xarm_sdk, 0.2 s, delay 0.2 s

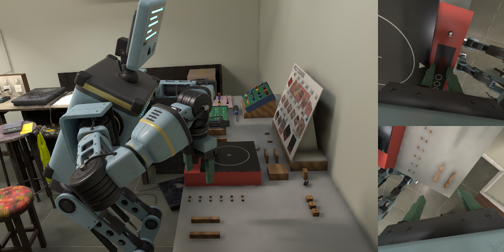R 407 -380 197, -1 0 -100, 70 -71 0, 80. L 359 -45 74, 0 0 -100, -100 -1 0, 28. Base. Camera 482 -1143 673, -11 91 -39, 99 9 -7
right.set_servo_cartesian([407.2, -379.9, 196.9, -179.7, 0.2, 44.8])
right.set_gripper_position(618)
left.set_servo_cartesian([358.7, -45.3, 74.1, 180.0, -0.1, -89.4])
left.set_gripper_position(217)
base.move(0.0, 0.0, 0.0)

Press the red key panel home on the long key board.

right.set_servo_cartesian([397.3, -406.3, 195.9, -179.7, 0.2, 44.8])
left.set_servo_cartesian([371.6, -37.1, 96.8, 179.7, 0.0, -84.9])
left.set_gripper_position(215)
